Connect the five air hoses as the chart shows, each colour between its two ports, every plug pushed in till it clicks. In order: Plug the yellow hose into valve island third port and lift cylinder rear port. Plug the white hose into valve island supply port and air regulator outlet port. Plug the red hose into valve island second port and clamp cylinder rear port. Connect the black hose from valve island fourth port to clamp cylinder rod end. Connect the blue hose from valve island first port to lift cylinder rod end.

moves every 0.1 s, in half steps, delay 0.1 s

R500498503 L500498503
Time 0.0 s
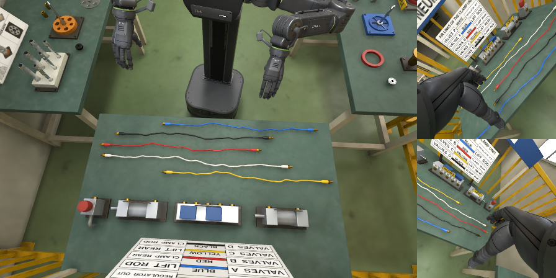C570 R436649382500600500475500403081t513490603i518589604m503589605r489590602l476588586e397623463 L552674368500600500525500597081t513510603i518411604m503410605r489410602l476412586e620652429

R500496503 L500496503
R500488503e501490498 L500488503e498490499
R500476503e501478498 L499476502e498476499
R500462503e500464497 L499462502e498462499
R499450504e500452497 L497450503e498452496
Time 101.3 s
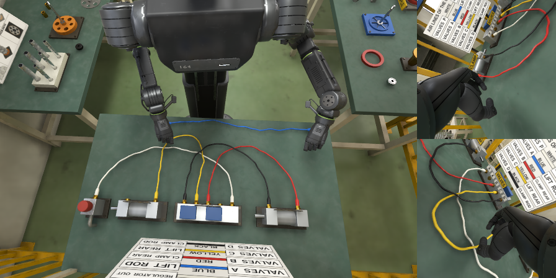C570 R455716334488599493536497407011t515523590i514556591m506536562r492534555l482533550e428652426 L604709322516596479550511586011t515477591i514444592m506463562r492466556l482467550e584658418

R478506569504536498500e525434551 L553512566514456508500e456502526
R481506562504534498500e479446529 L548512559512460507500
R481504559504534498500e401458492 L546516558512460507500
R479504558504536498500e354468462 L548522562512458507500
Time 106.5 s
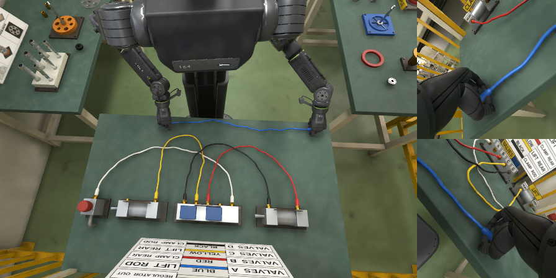C570 R451739356490599498516500401003t515528590i515550591m506537554r491534548l482534544e407648418 L620738348511599500503500600003t515473590i515451591m506463554r492467549l482466544e571664418

Re621486567
R497502500e618488551 L500500497
Rr500501499e609490540 Lr499499499
Re598492528
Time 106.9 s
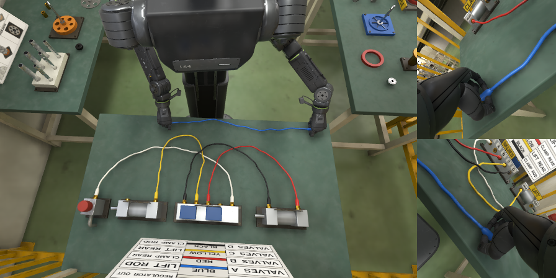C570 R451739356490599498516500401004t515528590i515550591m506538553r492535548l482535543e424646429 L620738348511599500503500600003t515473590i517451591m506462552r492466548l482465543e571664419

R494492495e567492518 L495490493
R492474488500498500500e520488511 L487470487
R488460477500490500500 L472452475500504500500
R482454465499478502500 L450442454500512500500
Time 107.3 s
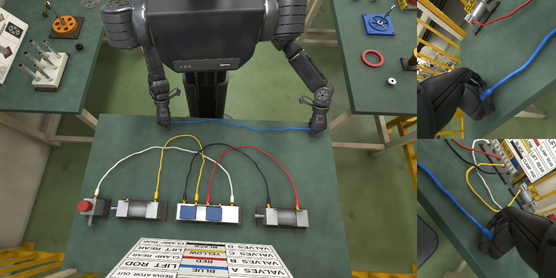C570 R450735355490599498518500402004t515528590i515550591m506538553r492536547l482535543e434644433 L619735346511599500503500600003t515473590i517451591m506462552r491465548l482465543e570663420

R477458456499468502500 L428444439500524500500
R475464449499460502500 L413450430498534499500
R473470445499458502500 L405458426498544499500
R472474442499458502500 L401464425498548499500e517508483
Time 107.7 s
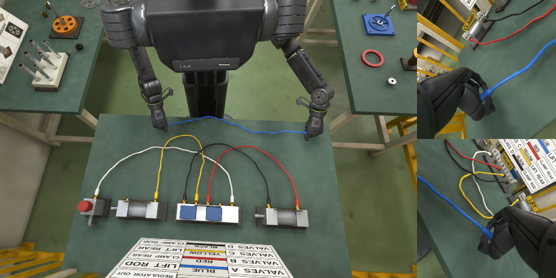C570 R447730349489599495534499406004t515528590i515550591m506538553r492536547l482535543e420644429 L608727338511599498516500599003t515473590i517451591m506462552r491465548l482465543e570663420

R472478439499458502500 L399470424498550499500e521512474
R472480439499458502500 L398472426497550500500e522516466
R472482436499458502500 L397476427497550500500
R471482438500458500500 L393480432497550500500
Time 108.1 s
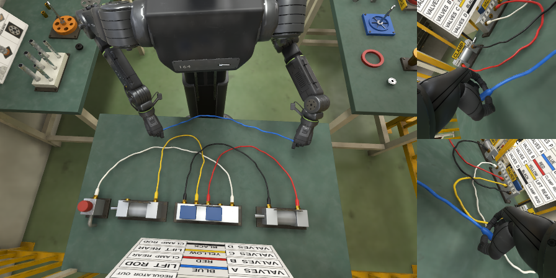C570 R442726338490599492557499418004t515528590i515550591m506538553r492536547l482535543e393643409 L590722324511599494545501589003t515473590i517451591m506462552r491465548l482465543e574665415

R471484438499456502500 L391482435497550500500
R469486439499456502500 L390484439498550499500
R469486439499458502500 L389486444500550500500e519528438
R468488441499458502500 L387486445500552500500e512530430
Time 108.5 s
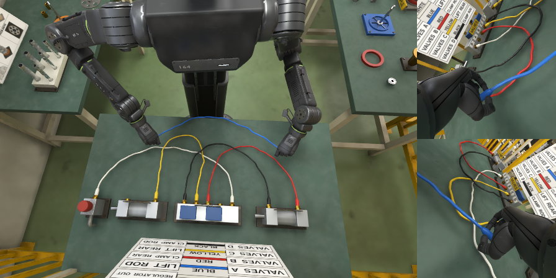C570 R438724329491599489574499432004t515528590i515550591m506538553r492536547l482535543e381639393 L574720315510599490565501576003t515472590i517451591m506462552r491465548l482465543e577668409

R470488442499458502500 L386488447499552502500t503492496r500499499
R468488441499458502500 L385490448497550500500
R467488445500460500500 L387494455497548500500
R465488448499464502500 L393494457497546500500e508520419
